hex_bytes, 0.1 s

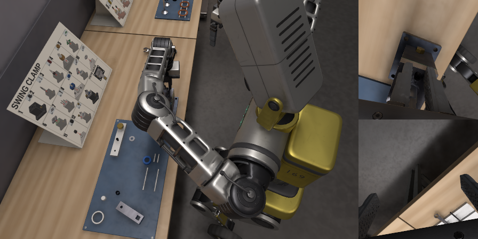R 150 664 765, 0 100 0, -65 0 -76, 110. L -71 788 613, 0 100 0, 100 0 0, 17. Base. Camera 898, -2 87 50, 100 2 0

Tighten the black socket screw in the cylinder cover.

8008008008008008000007F47E97FE80280551DD7C800800800
